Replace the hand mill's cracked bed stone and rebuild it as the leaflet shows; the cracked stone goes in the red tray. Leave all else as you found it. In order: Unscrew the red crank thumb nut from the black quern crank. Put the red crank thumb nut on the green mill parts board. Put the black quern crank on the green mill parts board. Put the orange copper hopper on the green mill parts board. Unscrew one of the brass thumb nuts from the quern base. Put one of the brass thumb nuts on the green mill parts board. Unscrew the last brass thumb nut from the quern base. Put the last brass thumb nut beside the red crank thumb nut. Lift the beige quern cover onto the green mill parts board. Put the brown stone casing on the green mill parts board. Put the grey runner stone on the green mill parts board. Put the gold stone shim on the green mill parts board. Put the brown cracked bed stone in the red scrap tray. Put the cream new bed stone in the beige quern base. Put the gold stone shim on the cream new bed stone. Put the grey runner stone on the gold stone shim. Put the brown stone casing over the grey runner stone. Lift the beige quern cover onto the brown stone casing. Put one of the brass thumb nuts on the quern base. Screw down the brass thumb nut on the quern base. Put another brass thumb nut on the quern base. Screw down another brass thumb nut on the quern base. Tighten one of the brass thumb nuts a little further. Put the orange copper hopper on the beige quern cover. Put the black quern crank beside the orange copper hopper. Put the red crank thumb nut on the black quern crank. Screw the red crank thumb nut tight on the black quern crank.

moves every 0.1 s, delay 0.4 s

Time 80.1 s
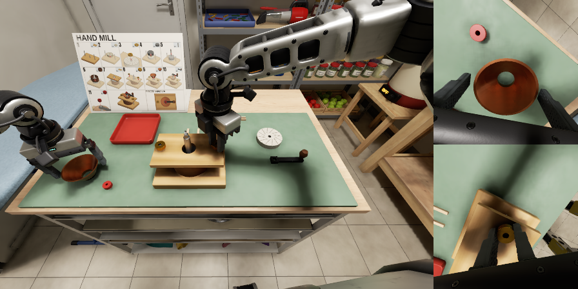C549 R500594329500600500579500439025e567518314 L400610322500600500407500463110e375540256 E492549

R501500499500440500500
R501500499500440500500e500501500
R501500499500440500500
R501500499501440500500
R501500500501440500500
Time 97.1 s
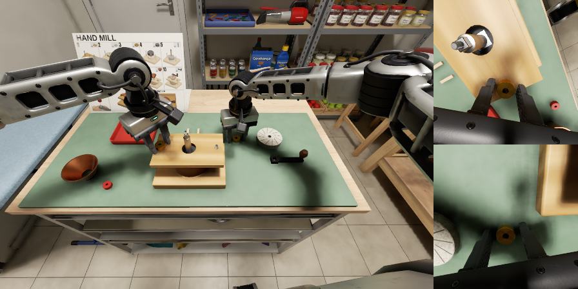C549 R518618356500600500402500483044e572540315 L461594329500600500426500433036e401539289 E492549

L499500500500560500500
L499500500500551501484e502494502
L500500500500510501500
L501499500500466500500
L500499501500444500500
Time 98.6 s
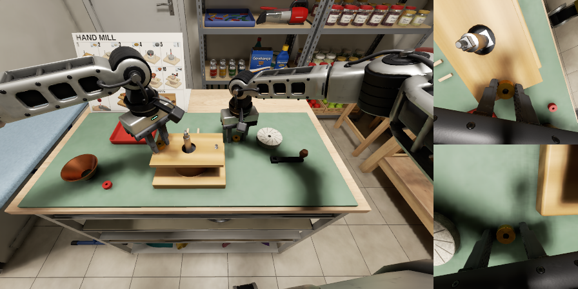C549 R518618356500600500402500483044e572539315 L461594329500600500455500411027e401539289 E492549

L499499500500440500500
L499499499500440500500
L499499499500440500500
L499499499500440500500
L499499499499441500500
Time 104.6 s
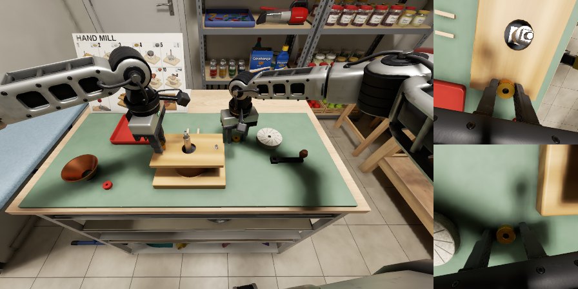C549 R518619356500600500402500483044e571540315 L461594329500600500522500402027e401540289 E492549

L499500499500440500500
L499500499500440500500
L500500499500440500500
L500500499500440500500
L500500499500440500500
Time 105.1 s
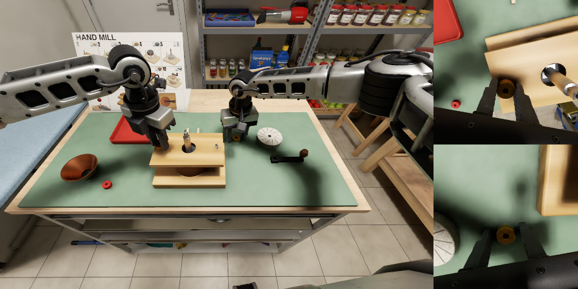C549 R518618356500600500402500483044e572539315 L461593329500600500597500476027e401540289 E492549

L500500499500440500500
L500500499500441500500
L500500500500441500500
L500500500500440500500
L500500500500444500500
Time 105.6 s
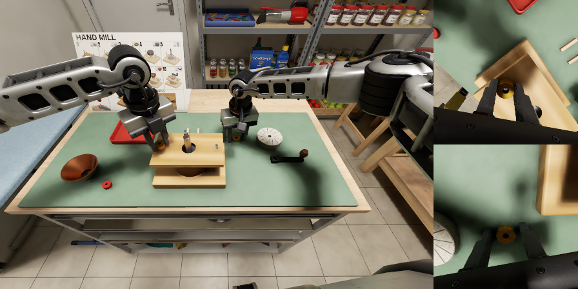C549 R518618356500600500402500483044e572539315 L461593329500600500563500578027e401542289 E492549

L500500500500465500500e500499500
L500500500500487500500
hold
hold
L500500500500525500514
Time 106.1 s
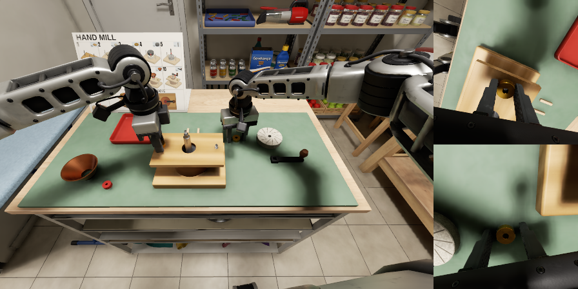C549 R518618356500600500402500483044e572539315 L461593329500600500473500596027e401544289 E492549

L500500500500550500509
L500500500500559500500
L500500500500560500500
L500499500500560500500
L500499500500560500500
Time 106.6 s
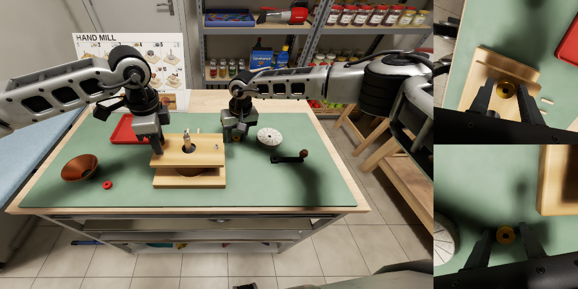C549 R518618356500600500402500483044e572540315 L461594329500600500495500600041e401544289 E492549

L500500500500560500500
L500501500500560500500
L500500500500560500500
L500500500500560500500
L500500500500559500500
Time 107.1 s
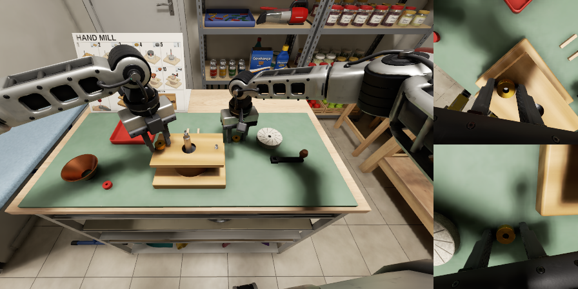C549 R518618356500600500402500483044e572540315 L461593329500600500593500538036e401542289 E492549

L500500500500559500500
L500500500500560500500
L500500500500560500500
L500500500500560500500
L500500500500560500500e499494500
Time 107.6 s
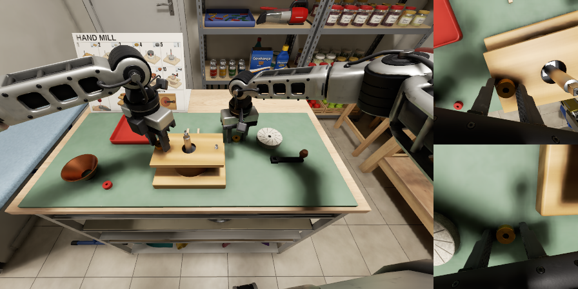C549 R518618356500600500402500483044e572540315 L461594329500600500574500433036e401541289 E492549

L500500500500560500500
L500500500500560500500
L500500500499560500500
L500500500499559500500
L500500500500559500500
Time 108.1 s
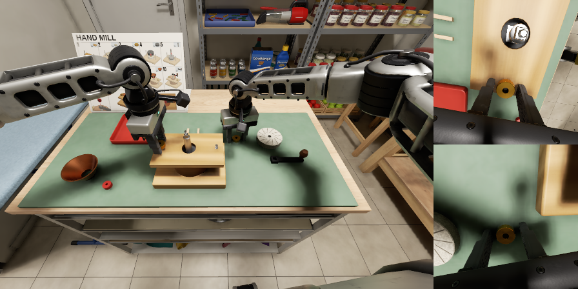C549 R518618356500600500402500483044e572540315 L461593329500600501472501404036e401538289 E492549

L500500500500560500500
L500500500500560500500
L500500500500560500500
L500500500500560500500
L500500500500552500484
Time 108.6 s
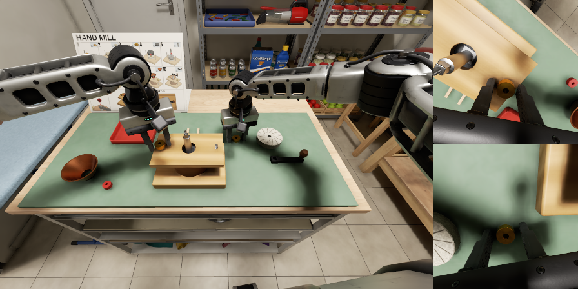C549 R518618356500600500402500483044e572540315 L461593329500600500401500483036e401538289 E492549

L500500500500510500500
L500499500500465500500
L500499500500444500500e500499500
L500499500500440500500
L500499500500440500500
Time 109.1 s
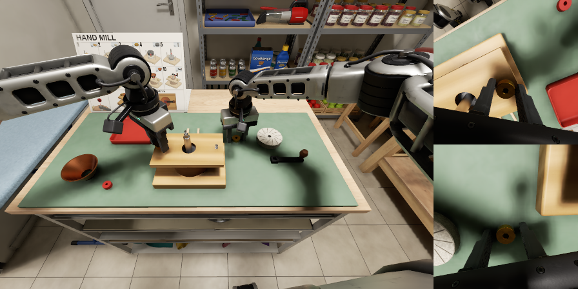C549 R518618356500600500402500483044e572540315 L461594329500600500424500565027e401537289 E492549

L500499500500440500490
L500499500500440500500
L500500500500440500500
L499500500500440500500
L499500500500440500500e500500500
